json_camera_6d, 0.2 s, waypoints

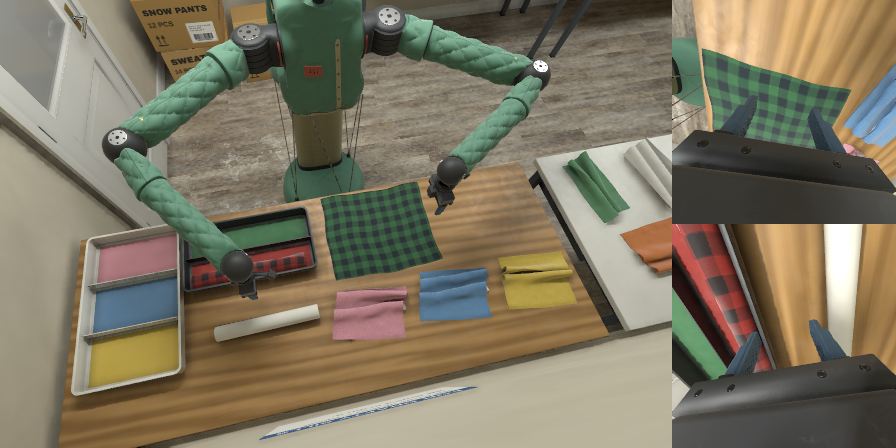R -280 209 1172, -1 42 91, 22 88 -41, 68. L 362 -78 1280, 0 42 91, 21 88 -42, 72. Base. Camera 1272, 1 -43 -90
{"right": {"position": [-0.280, 0.209, 1.172], "rotation": [0.976, -0.194, 0.098, 0.218, 0.884, -0.414], "gripper": 0.068}, "left": {"position": [0.362, -0.078, 1.280], "rotation": [0.977, -0.195, 0.089, 0.214, 0.884, -0.415], "gripper": 0.072}, "base": [0.000, 0.000, 0.000]}

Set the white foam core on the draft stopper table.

{"right": {"position": [-0.259, 0.252, 1.155], "rotation": [0.975, -0.197, 0.103, 0.222, 0.881, -0.419], "gripper": 0.068}, "left": {"position": [0.362, -0.078, 1.280], "rotation": [0.977, -0.194, 0.090, 0.214, 0.884, -0.417], "gripper": 0.072}, "base": [0.000, 0.000, 0.000]}
